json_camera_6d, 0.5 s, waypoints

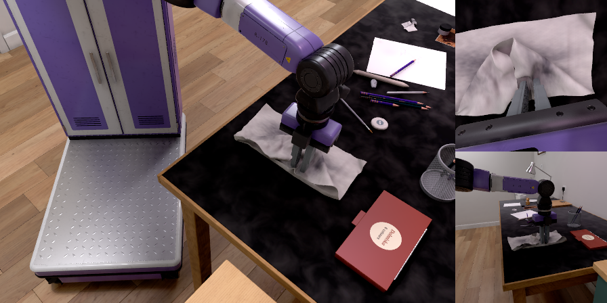R 164 27 855, -1 64 77, 81 46 -37, 13. Camera 1436, 1 -64 -77
{"arm": {"position": [0.164, 0.027, 0.855], "rotation": [0.590, -0.618, 0.519, 0.807, 0.462, -0.368], "gripper": 0.013}}

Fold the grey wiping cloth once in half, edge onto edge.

{"arm": {"position": [0.168, 0.030, 0.855], "rotation": [0.582, -0.623, 0.522, 0.813, 0.455, -0.364], "gripper": 0.000}}
